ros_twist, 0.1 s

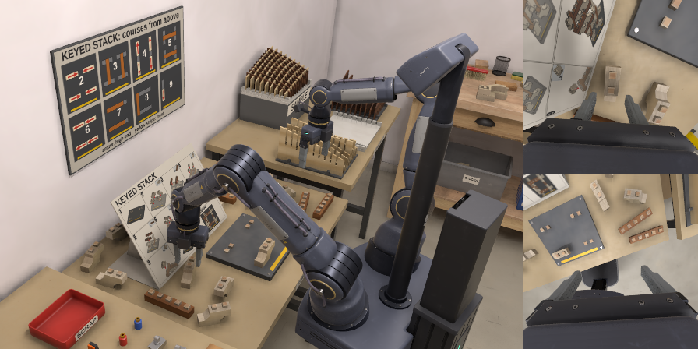R 407 -180 297, 0 0 -100, 0 -100 0, 110. L 504 274 80, 0 0 -100, -85 -53 0, 52. Base. Camera -399 1062 1105, 54 -66 -52, -75 -66 6

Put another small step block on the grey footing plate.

right_twist: {linear: {x: 0.000, y: 0.000, z: 0.000}, angular: {x: 0.00, y: 0.00, z: 0.00}}
right_gripper: {position: 0.110}
left_twist: {linear: {x: 0.002, y: -0.004, z: -0.026}, angular: {x: -0.02, y: -0.04, z: 0.00}}
left_gripper: {position: 0.052}
cmd_vel: {linear: {x: 0.000, y: 0.000}, angular: {z: 0.00}}
